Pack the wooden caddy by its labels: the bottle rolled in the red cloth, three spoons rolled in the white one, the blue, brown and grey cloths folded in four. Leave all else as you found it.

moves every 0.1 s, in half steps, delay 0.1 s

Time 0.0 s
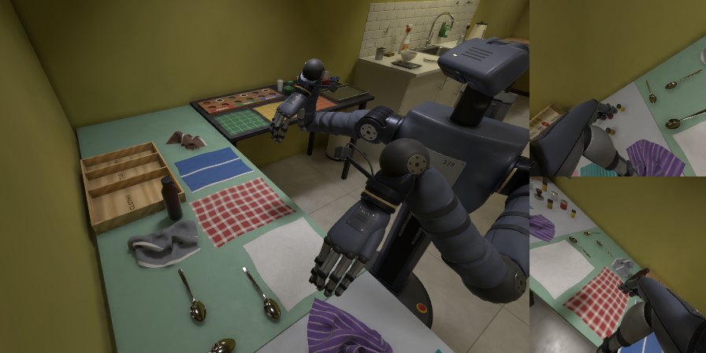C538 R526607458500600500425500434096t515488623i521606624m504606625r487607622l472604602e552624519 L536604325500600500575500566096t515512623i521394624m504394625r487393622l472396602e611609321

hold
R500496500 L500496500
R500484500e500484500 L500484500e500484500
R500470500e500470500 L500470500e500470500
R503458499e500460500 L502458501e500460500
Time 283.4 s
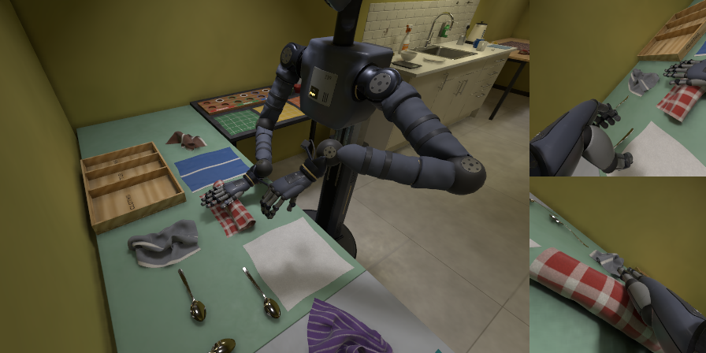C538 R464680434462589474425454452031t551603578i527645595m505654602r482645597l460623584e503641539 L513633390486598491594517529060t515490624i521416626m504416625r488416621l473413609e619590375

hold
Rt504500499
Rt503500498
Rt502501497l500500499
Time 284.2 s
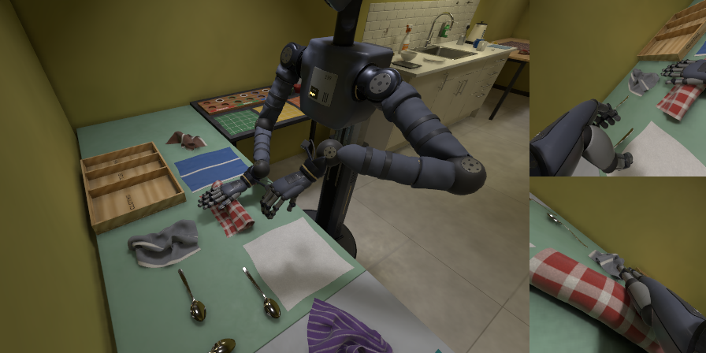C538 R463680434462589474425454452030t557604573i527645595m505654602r482645597l460623585e503641539 L513633390486599491594517529060t515490624i521416626m504416625r488416621l473413609e620590375

Rt500500501
Rt500500501
hold
Rt499500501
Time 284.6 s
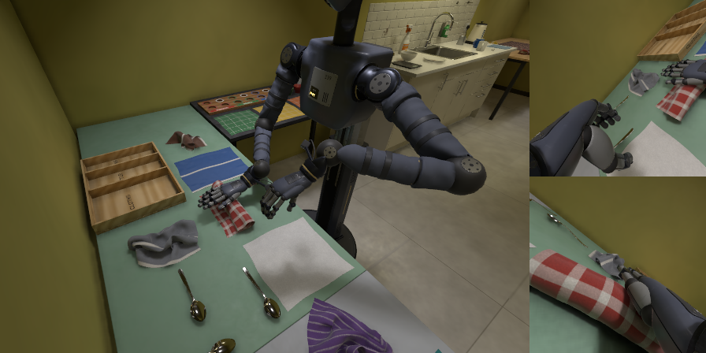C538 R463681434462589474425454452030t557604573i527645595m505654602r482645597l460623585e503641539 L513633389486599491594517529060t515490624i521416626m504416625r488416621l473413609e620590375

Rt501499501
R496508500t501499501
R487508495
R479508489
R473508486t500500501
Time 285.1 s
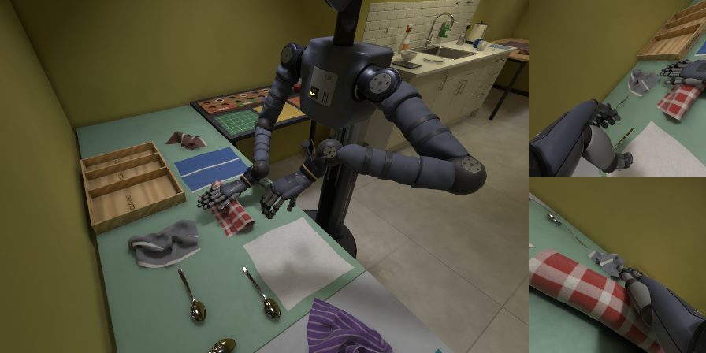C538 R461681432461589475425454452031t557603574i527645595m505654602r482645597l460623585e502640537 L513633390486598491594517529060t515490624i521416626m504416625r488416621l473413609e620590375

R472506485
R474506484
R473506486
R473506486501500503500t499500500
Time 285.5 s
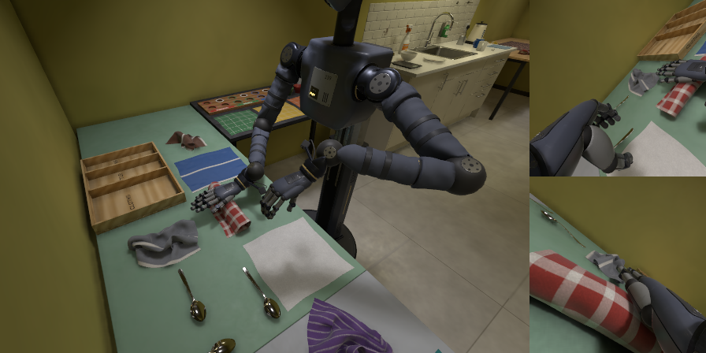C538 R455681429462589475425454452031t557603575i527645595m505654602r482645597l460623585e500639533 L513633389486599491594517529060t515490624i521416626m504416625r488416621l473413609e620590375

R476506485t498501500
R474506484
R474504484
R474504484t500500499
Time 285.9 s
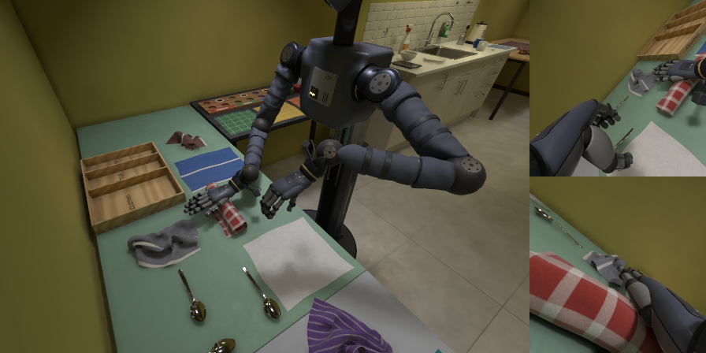C538 R450681425461589475425454452030t555604575i527645595m505654602r482645597l460623585e498637529 L513633389486599491594517529060t515490624i521416626m504416625r488416621l473413609e620590375

R474506484t501500499
R474506484t501500499
R474506484
R476506485
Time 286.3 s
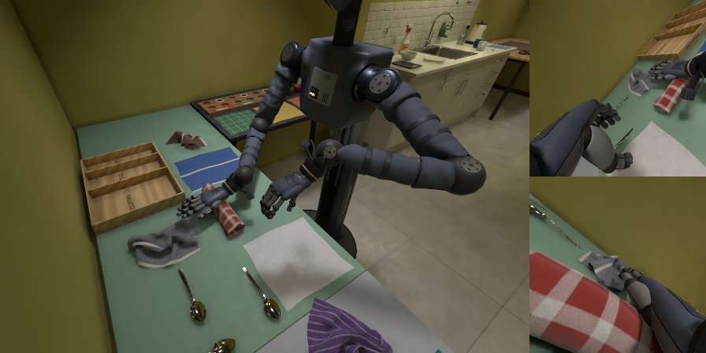C538 R445681422461589476425454452030t556604574i527645595m505654602r482645597l460623585e496635524 L513633389486599491594517529060t515490624i521416626m504416625r488416621l473413609e620590375

R476504485
R474502484500502504500
R474502484
R474500484499500502500t500500501
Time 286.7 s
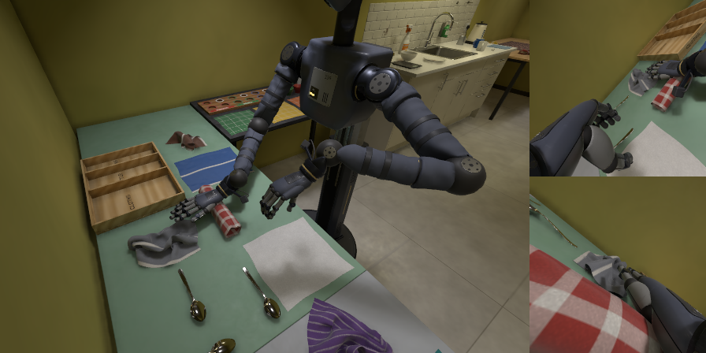C538 R439682418460588476426453452030t556604574i527645595m505654602r482645597l460623585e495633519 L512633389486599491594517529060t515490624i521416626m504416625r488416621l473413609e620590375

R478502486
R489504492
R496504498t501500500
Rt501500500
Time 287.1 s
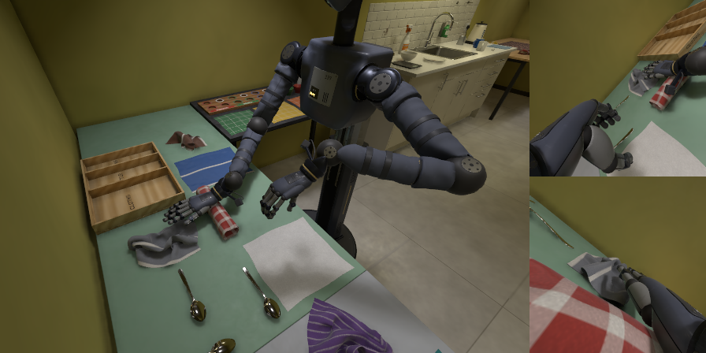C538 R436682416461589476425454452031t557604575i527645595m505654602r482645597l460623585e494631516 L513633389486599491594517529060t515490624i521416626m504416625r488416621l473413609e620590375

hold
Rt501500500
Rt499500500
R500496500500500500500
R499482502497500501500t499500500
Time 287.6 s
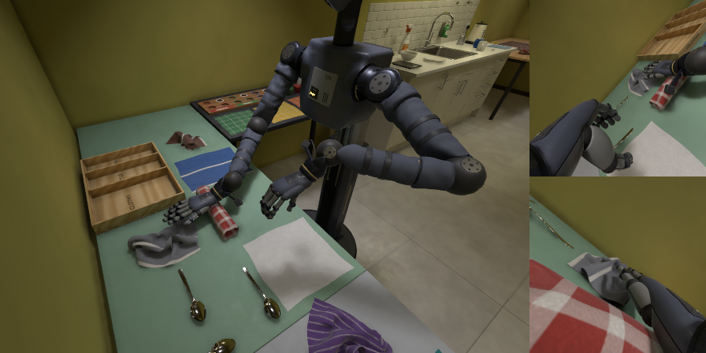C538 R436682416461589477425455452031t557603574i527645595m505654602r482645597l460623585e494631516 L513633389486599491594517529060t515490624i521416626m504416625r488416621l473413609e620590375

R500460504496500500500t501500500
R506440510496498491500t498501500
R515426515497496480500t499501500
R528428524499494472500e468492540
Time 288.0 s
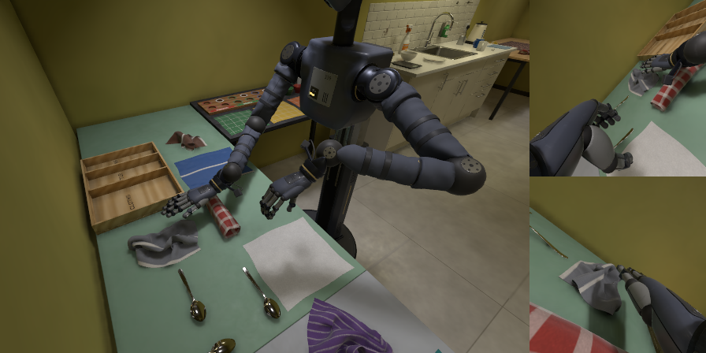C538 R439667419470592473422460452030t556604574i527645595m505654602r482645597l460623585e491631522 L513633389486599491594517529060t515490624i521416626m504416625r488416621l473413609e620590375

R537438528501492469500
R537456528500494466500t501500500
R535470527498496465500
R534478527495496466500
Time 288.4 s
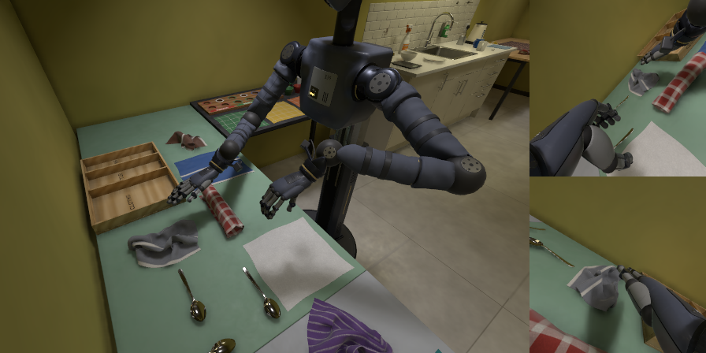C538 R447659424492595471417478449031t557603574i527645595m505654602r482645597l460623585e486630530 L512633389486599491594517529060t515490624i521416626m504416625r488416621l473413609e620589375

R530482525494496468500
R527488521497496471500t498501500
R522492518497496476500
R516496513499498481500
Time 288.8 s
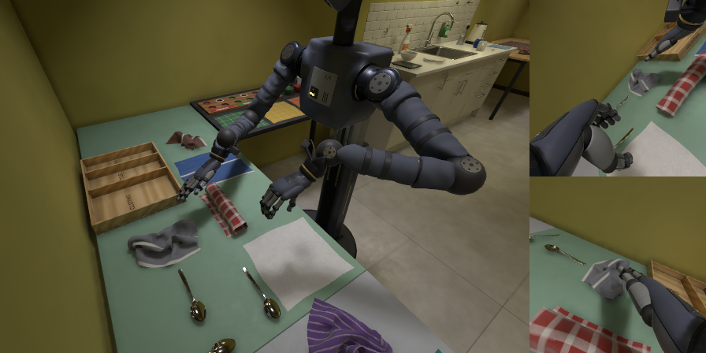C538 R454656429514594468415494447030t556604574i527645595m505654602r482645597l460623585e485631535 L512633389486599491594517529060t515490624i521416626m504416625r488416621l473413609e620589375

R510498507498500487500t501500500
R504500505499500493500
hold
R500500500t499500500
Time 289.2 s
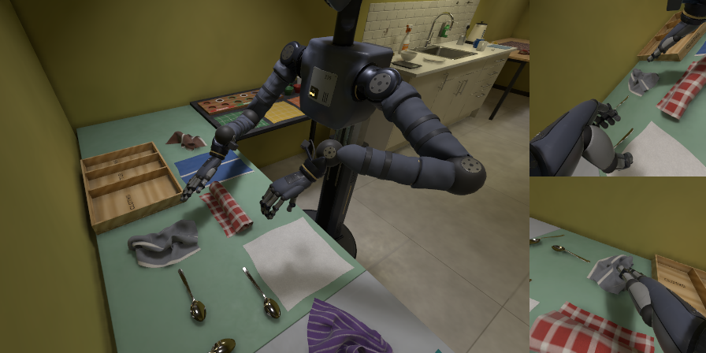C538 R455656430519593468415499447031t557603574i527645595m505654602r482645597l460623585e485631536 L512633389486599491594517529060t515490624i521416626m504416625r488416621l473413609e620589375

hold
Rt498501500
Rt501499501i500499501
Rt517482511i498490510m500493506r500498502l500500501
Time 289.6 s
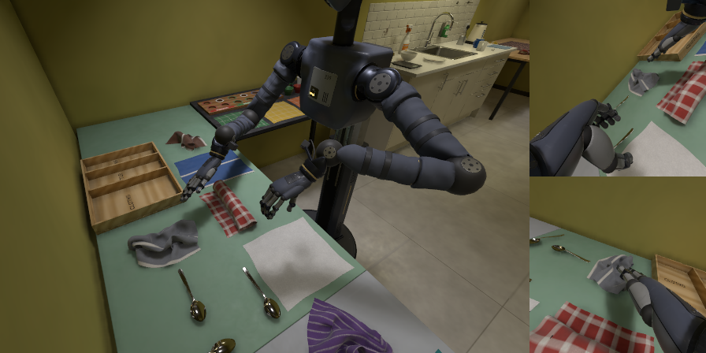C538 R456656430519593468415499447030t556604574i527645596m505654602r482645597l460623585e485631536 L512633389486599491594517529060t515490624i521416626m504416625r488416621l473413609e620589375

Rt521453530i496477521m500483515r502489511l502498503
Rt501425543i495468524m499469519r503479518l505492510
Rt458411540i497476516m499461516r504470519l509485515
Rt441429521i498482509r503481511l509484514
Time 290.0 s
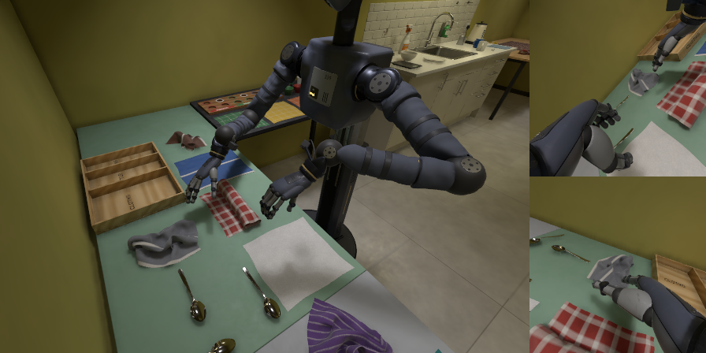C538 R456656430519593468415499447072t563531619i522614621m504621623r485624615l465616594e485631536 L512633389486599491594517529060t515490624i521416626m504416625r488416621l473413609e620589375

Rt459461505m500485503r502485506l506490508
Rt483481497r501491503l503496503
Rt491492497
hold
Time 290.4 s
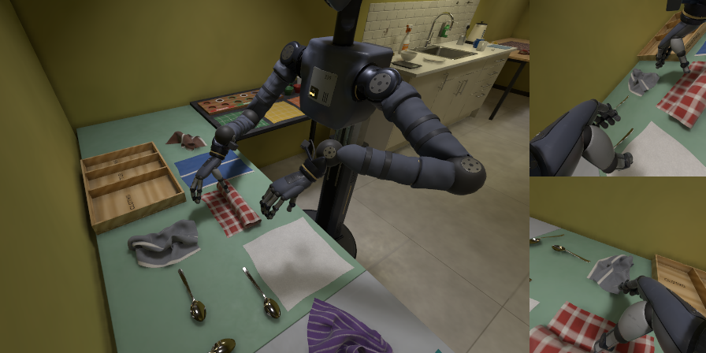C538 R456656430519593468415499447096t520489624i521606624m504606625r487607621l471604602e485631536 L512633389486599491594517529060t515490624i521416626m504416625r488416621l473413609e620589375

R498500504
Rt499500500 L503500499 B500500502
R498500504 L504500497 B500500505
R498500504500502500500 L506498497 B500500507
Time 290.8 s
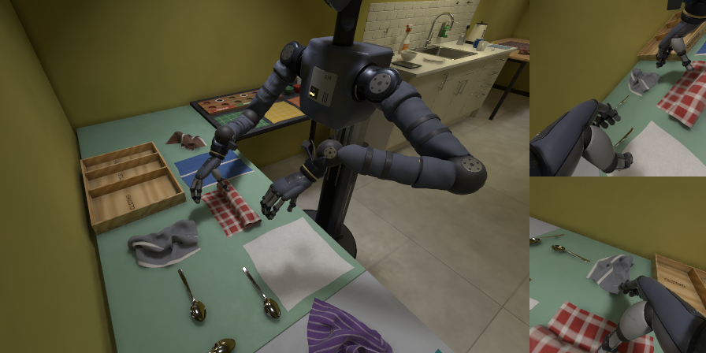C538 R456656430520593468416499446096t515488623i521606624m504606625r487607622l472605602e485631536 L514633389486599490594517530060t515490624i521416626m504416625r488416621l473413609e621589376

R496500507 L509500496500498500500 B500500509
R494500511500502500500 L508500497 B500500511
R491500513500504500500 L508500497500498500500 B500500513
R489498517500504500500 L506500497 B500500514
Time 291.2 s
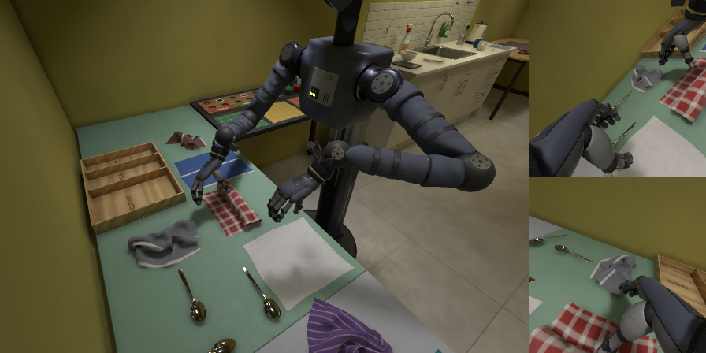C538 R457656428520593468416499445096t515488623i521606624m504606625r487607622l472605602e484631534 L520633386486599490592517534060t515490624i521416626m504416625r488416621l473413609e627587377

R486498522500504500500 L506500497500498500500 B500500515
R484500526500506500500 L506500497 B500500517
R486500527500506500500 L505500498500498500500 B500500519
R483500527500506500500 L505500498 B500500520
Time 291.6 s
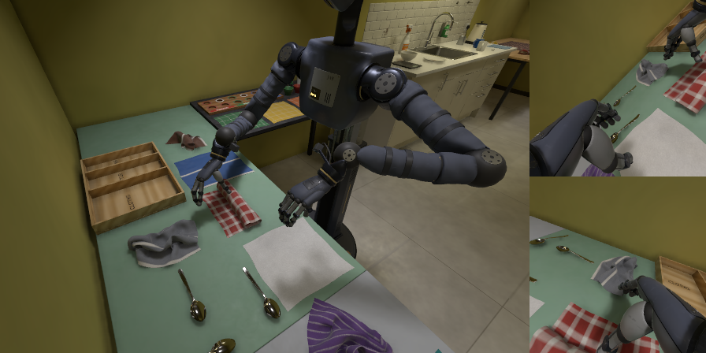C538 R458656427520593468417499444096t515488623i521606624m504606625r487607622l472605602e483631533 L527633382487599489590517540060t515490624i521416626m504416625r488416621l473413609e635586380

R480500530500508500500 L505500498 B500500520
R480500535500508500500e493498530 L505500498 B500500521
R479502536500508500500e491496534 L504500500500498500500 B500500522
R477500535500508500500 L503500499 B500500523
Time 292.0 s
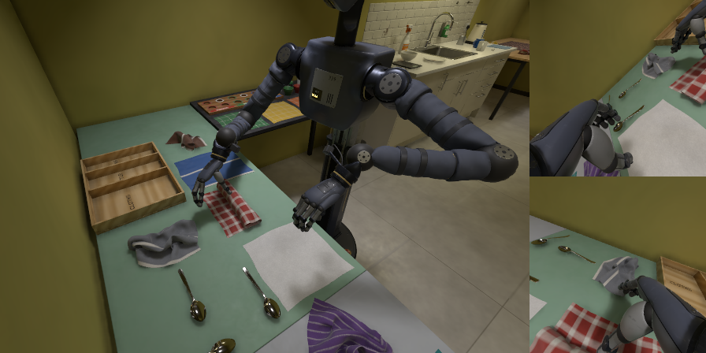C538 R458656426520593468417499444096t515488623i521606624m504606625r487607622l472605602e480631534 L536633379487598488587517546060t515490624i521416626m504416625r488416621l473413609e644585384

R476498537500508500500 L503500499 B500500523
R478500538500508500500 L503500499 B500500524
R477500540500508500500 B500500524
R474500541500510500500 L502498501 B500500524
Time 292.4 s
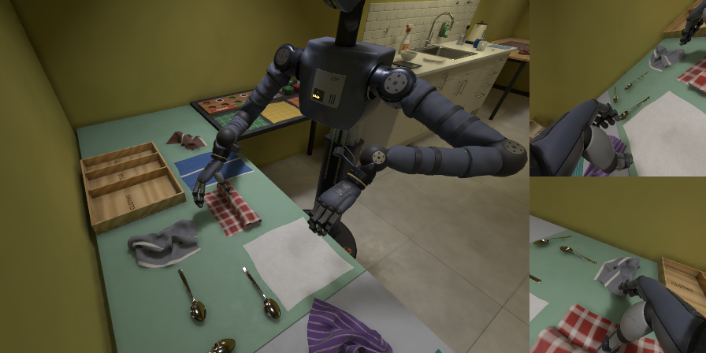C538 R459656425521593468418499443096t515488623i521606624m504606625r487607622l472605602e477631534 L546633376488598487583517553060t515490624i521416626m504416625r488416621l473413609e653585389

R474500541500510500500 B500500523
R474500541500510500500 L500500500 B500500523
R475500539500510500500 L497500501 B500500522
R476500537502508501500 L497500501 B500500521
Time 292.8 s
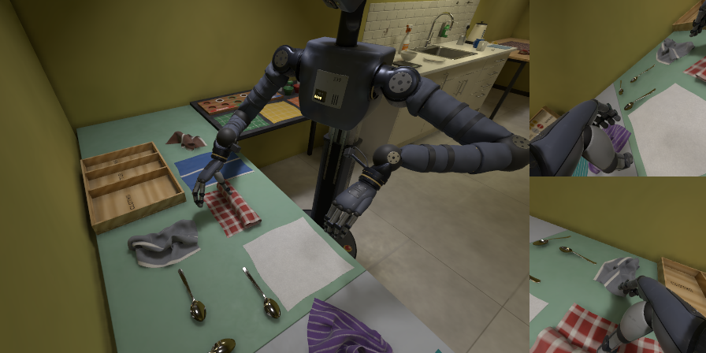C538 R459656426520592468417499444096t515488623i521606624m504606625r487607622l472605602e475630534 L556633374489599486579517559060t515490624i521416626m504416625r488416621l473413609e661585395

R476500537502508501500 L497500501 B500500520
R476502537500508500500 L497500501 B500500520
R477500535500508500500 L496500500500502500500 B500500519
R481500533500508500500 L495500502 B500500517
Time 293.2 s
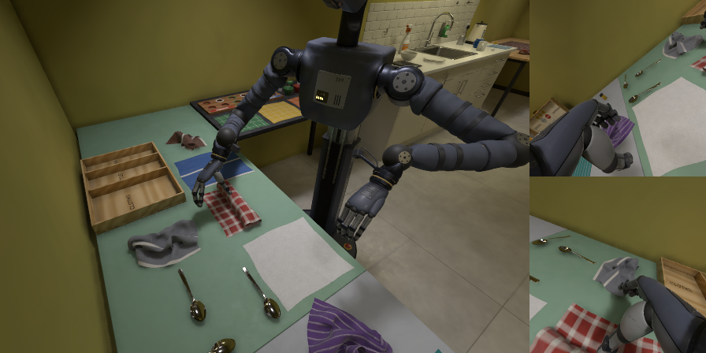C538 R458656426520593468417499444096t515488623i521606624m504606625r487607622l472605602e472629535 L563633373490599486576517563060t515490624i521416626m504416625r488416621l473413609e667586400

R482500531500508500500 L495500502 B500500515
R482500529500506500500 L493500501 B500500513
R482500527500506500500e491488527 L493500501500502500500 B500500512
R485500524 L493500501 B500500510
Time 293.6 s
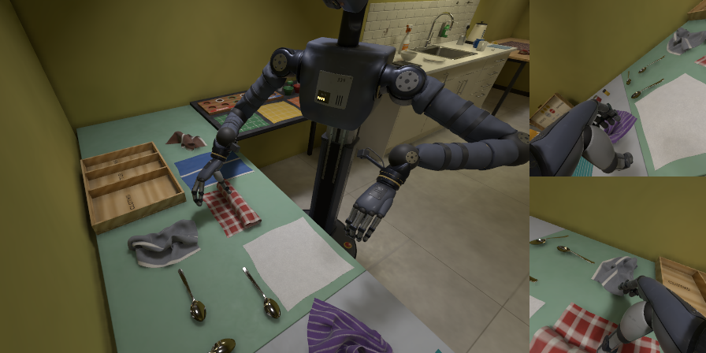C538 R457656427520593468416499445096t515488623i521606624m504606625r487607622l472605602e470627536 L568633372491599486574517565060t515490624i521416626m504416625r488416621l473413609e671587403

R487500520500504500500 L494500499 B500500509
R489500517500504500500 L493500501500502500500 B500500506
R490500515500504500500 L493500501 B500500504
R492500511 L491498500500502500500 B500500502
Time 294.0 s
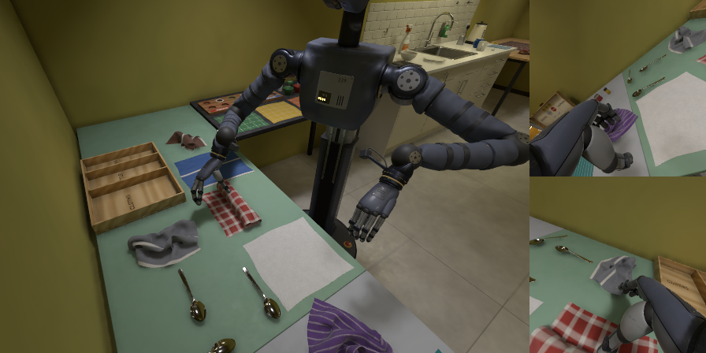C538 R456656429519593468416499446096t515488623i521606624m504606625r487607622l472605602e469626538 L568633372491599486573517566060t515490624i521416626m504416625r488416621l473413609e672588404

R495500509500502500500 L493498501
R496500507 L495500502
R497500505 L495500502500502500500
R498500504500502500500 L496500500
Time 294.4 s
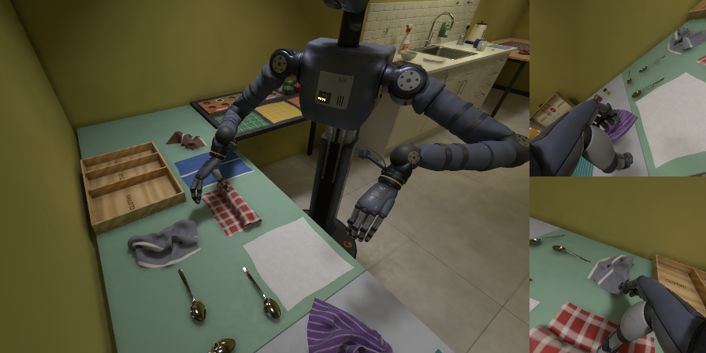C538 R456656430519593467416499446096t515488623i521606624m504606625r487607622l472605602e469625539 L567633372491599486574516565060t515490624i521416626m504416625r488416621l473413609e671589404

hold
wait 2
Rt503502501i500502499
Rt531520502i501507497m500507499r500502499
Rt556551491i503522488m500520495r499512496l498503498
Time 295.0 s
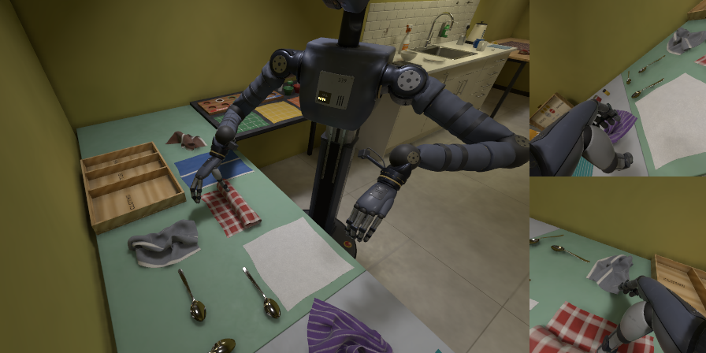C538 R455656430519593467415499447096t524492625i521608623m504608625r487607621l472605602e469625540 L567633372491599486574517565060t515490624i521416626m504416625r488416621l473413609e670590404

Rt554578470i504529481m501534487r497520491l494509493
Rt518589454i504526480m501532484r496532480l490517486
Rt486569460m501524483l490516485
Rt477539476m500513489r498514488
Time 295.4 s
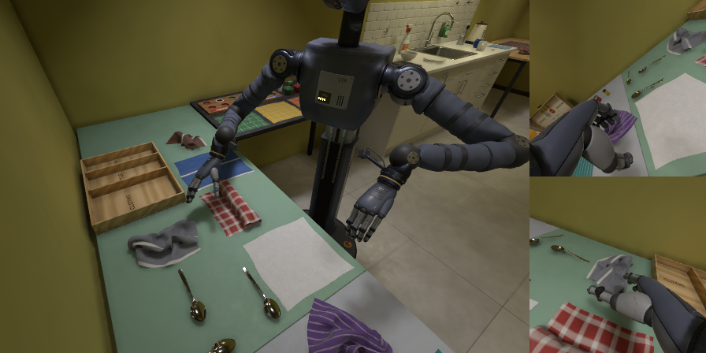C538 R455656430519593467415499447046t578579588i525638603m504643611r484635607l465615594e469625540 L567633372491599486574517565060t515490624i521416626m504416625r488416621l473413609e670589404

Rt485513493i501503496r499506494
Rt492504500i501503496m500503497l499503496
R507500504501500503500t497501500
R521500511500502509500t498501500
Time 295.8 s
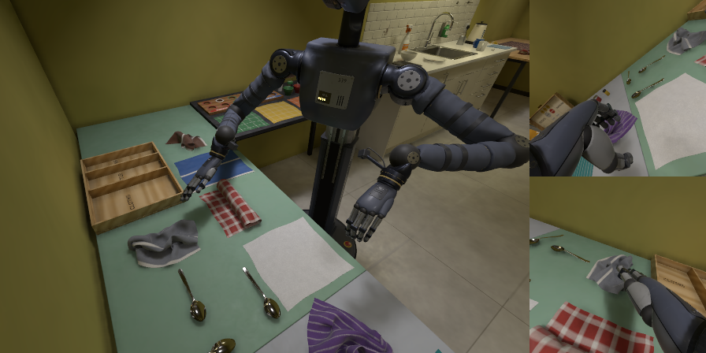C538 R455656430519593467415498447029t557603575i527643598m504653602r483645598l461622587e469626540 L567633372491599486574516565060t515490624i521416626m504416625r488416621l473413609e670589404

R537502519502502517500
R553504528503502524500
R562508532503504529500
R561512534505504530500t501500500
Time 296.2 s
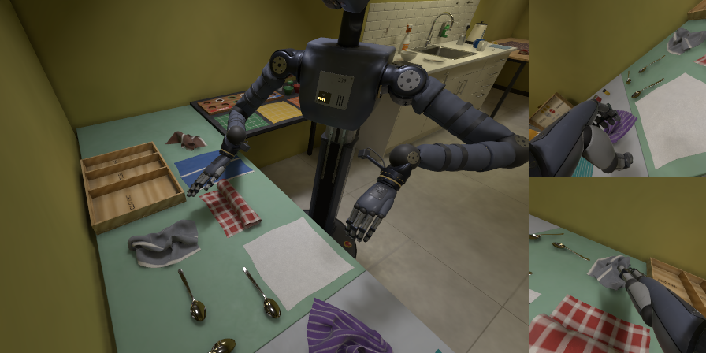C538 R464657435504595468415487449029t556604574i527644597m505653602r483645598l461622587e476630544 L567633372491599486574516565060t515490624i521416626m504416625r488416621l473413609e670589404

R558516532505504530500
R557518530505504530500e543522513
R557520530505504530500t499500500e542520511
R552524530505502530500
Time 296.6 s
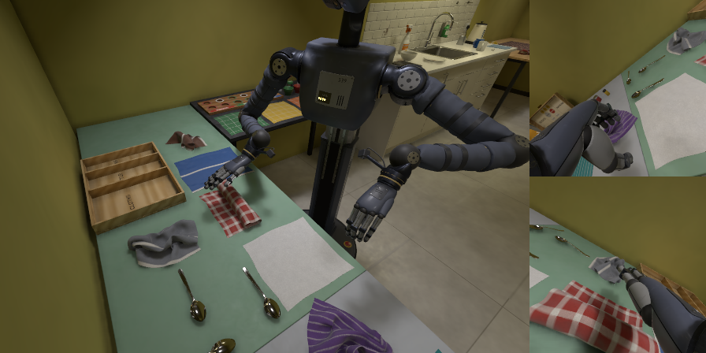C538 R478661444478594472419467451030t557603574i527644597m505653602r483645598l461622587e486635547 L567633372491599486574516565060t515490624i521416626m504416625r488416621l473413609e670589404

R552532530504502527500t499500500
R552546530502504522500
R543556525502504514500
R526560516500502509500t499501500
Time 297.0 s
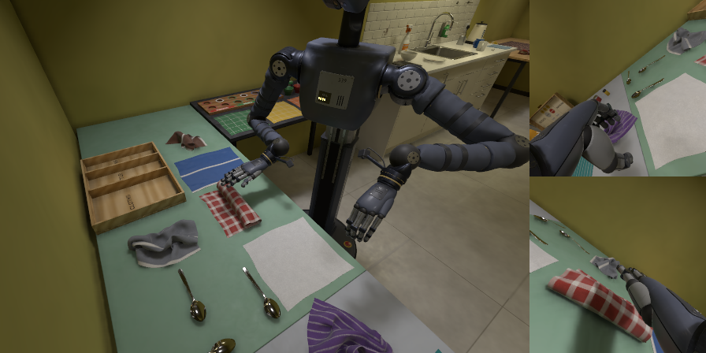C538 R487668449464590475424456452030t556603574i527644597m505653602r483645598l461622586e497638551 L567633372491599486574516565060t515490624i521416626m504416625r488416621l473413609e670590404

R511554506500502504500t501500500e510504498
R502540501t501500500
R498526499t500500501
Rt499500500
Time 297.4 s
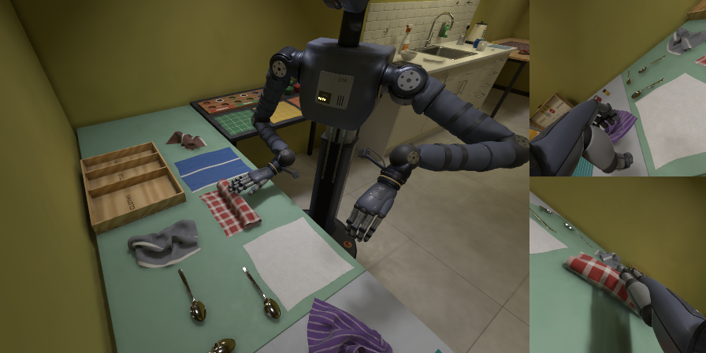C538 R489679451460588475425453453030t557604574i527644597m505653602r483645598l460622586e498639550 L567633372491599486574517565060t515490624i521416626m504416625r488416621l473413609e670589404

hold
hold
hold
R499502502
R500504500
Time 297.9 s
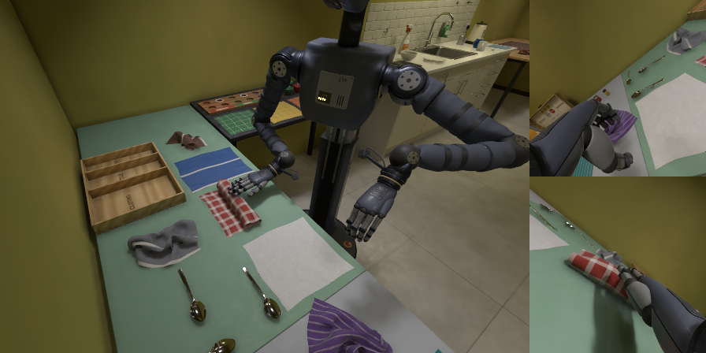C538 R489680451461588475425453453030t555604574i527644597m505653602r483645598l460623586e498639550 L567633372491599486574517565060t515490624i521416626m504416625r488416621l473413609e670589404

R500504500
R500504500
R500506500
R500506500
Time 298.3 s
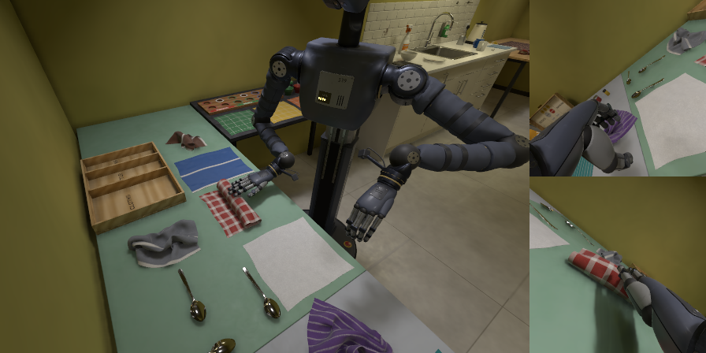C538 R489681451460588475425453453030t555604574i527644597m505653602r483645598l460623586e499639550 L567633372491599486574517565060t515490624i521416626m504416625r488416621l473413609e670589404

R500504500
R500506500r500499500
hold
hold
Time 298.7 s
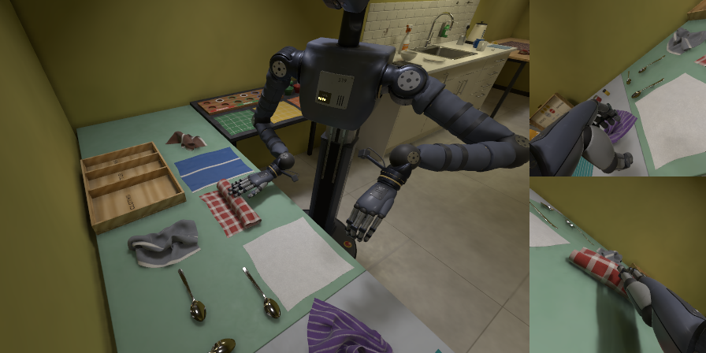C538 R489681451460588475425453453030t555604574i527645595m505653602r483646596l460623586e499639550 L567633372491599486574517565060t515490624i521416626m504416625r488416621l473413609e670589404

Ri499498502r499499501
Ri499498503
Rr499498502
Ri500497503
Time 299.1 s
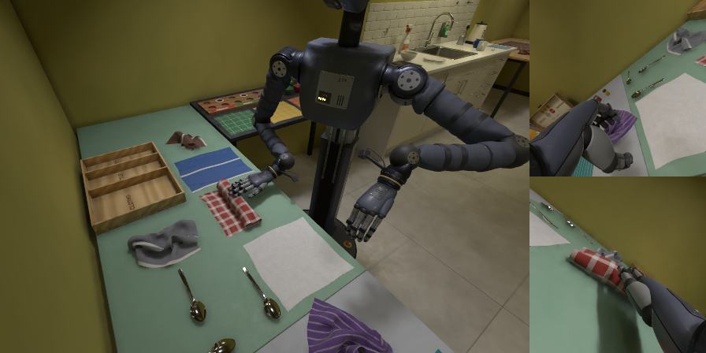C538 R489681451460588475425453453030t555604574i526645595m505653602r482646596l460623586e499639550 L567633372491599486574517565060t515490624i521416626m504416625r488416621l473413609e670589404

R496502498r500498503
R491504495i500497503
R484504492
R478504486i500497504r500498503
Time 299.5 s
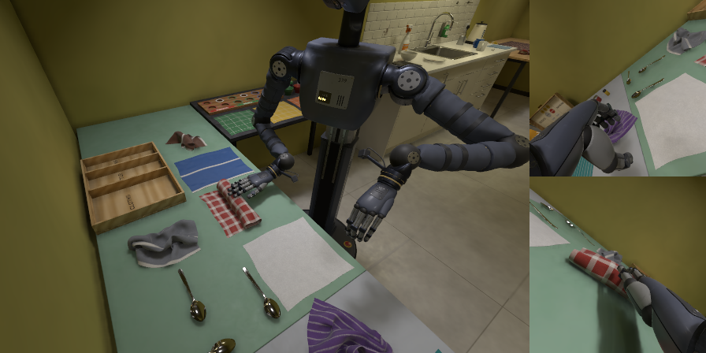C538 R488682450460588475426453453030t556604574i527644595m505653602r482646596l460623586e498639549 L567633372491599486574517565060t515490624i521416626m504416625r488416621l473413609e670589404

R473504483l499501498
R473504483r500498502l499501498
R474504484r500499500
R474504484
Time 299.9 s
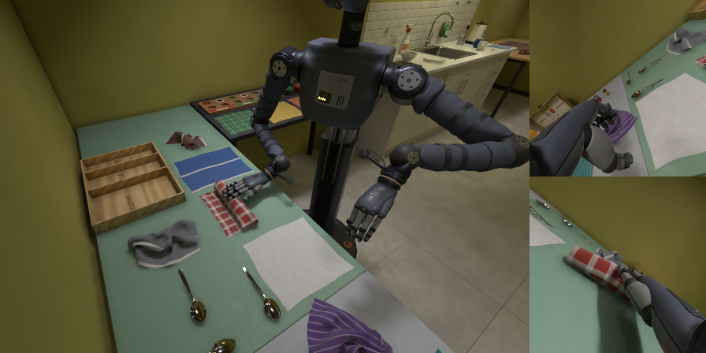C538 R482682446460588475426452453029t556604574i527642598m505653602r482644599l460624584e496639547 L567633372490599486574517565060t515490624i521416626m504416625r488416621l473413609e670589404

R473504483l499500498
R473504483i500499500l499500498
R473504483i500501499l500500498
R472504485t500500501i500502498l500501497
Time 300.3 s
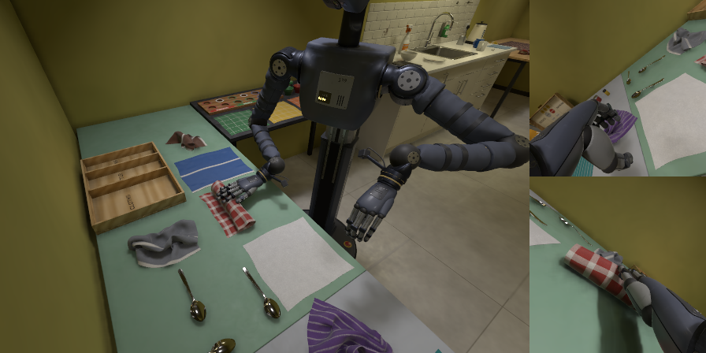C538 R476682442460588475426453453028t556604573i527641599m505653602r482644597l460624584e494639544 L567633372490599486574517565060t515490624i521416626m504416625r488416621l473413609e670589404

R472506485t501499502i500502498l500501496
R474506484t500499502l499502495
R474506484l500500499
R473506483l500499503
